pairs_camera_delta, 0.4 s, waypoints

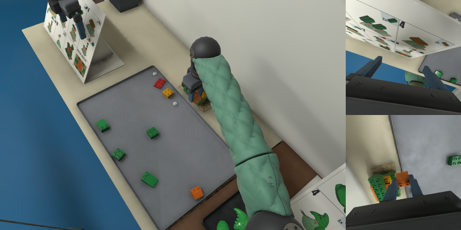R 81 -70 897, -6 54 84, -78 50 -38, 30. L -353 -313 883, -5 54 84, 70 62 -35, 110. Camera 1594, 5 -53 -84

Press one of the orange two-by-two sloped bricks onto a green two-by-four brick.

R: position x=+38 y=-67 z=+16 rotation rx=+0.2 ry=+1.6 rz=+1.8 grip=-30 | L: position x=+0 y=+0 z=-1
